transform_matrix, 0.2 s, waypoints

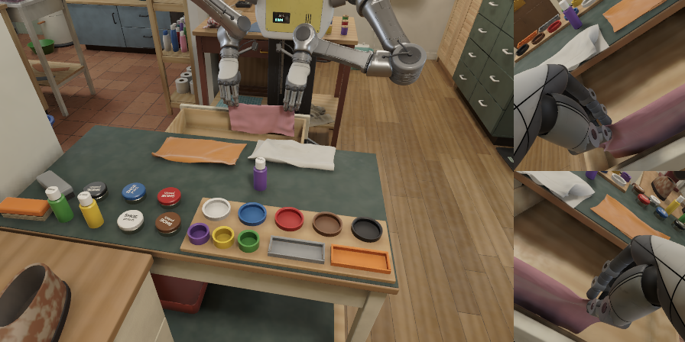R 454 -173 827, 1 8 -100, 100 -3 0, 0, tips 17 43 134, 24 58 135, 6 58 135, -11 54 132. L 457 21 826, 0 -8 -100, -100 2 0, 0, tips 18 -46 133, 25 -61 136, 6 -59 135, -11 -55 131. Base. Camera 1506 62 1376, -77 -11 -63, -15 99 0
right matrix: 0.025 1.000 0.007 0.454 0.996 -0.026 0.082 -0.173 0.082 0.005 -0.997 0.827; gripper: 0.000; thumb: 0.017 0.043 0.134; index: 0.024 0.058 0.135; middle: 0.006 0.058 0.135; ring: -0.011 0.054 0.132
left matrix: -0.021 -1.000 -0.001 0.457 -0.996 0.021 -0.082 0.021 0.082 0.000 -0.997 0.826; gripper: 0.000; thumb: 0.018 -0.046 0.133; index: 0.025 -0.061 0.136; middle: 0.006 -0.059 0.135; ring: -0.011 -0.055 0.131
base: 0.000 0.000 0.000

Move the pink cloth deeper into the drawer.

right matrix: 0.025 1.000 0.007 0.469 0.996 -0.026 0.083 -0.174 0.083 0.005 -0.997 0.820; thumb: 0.018 0.052 0.131; index: 0.023 0.052 0.133; middle: 0.006 0.057 0.134
left matrix: -0.020 -1.000 -0.001 0.474 -0.996 0.020 -0.091 0.020 0.091 -0.001 -0.996 0.820; thumb: 0.019 -0.055 0.130; index: 0.023 -0.055 0.133; middle: 0.006 -0.056 0.134
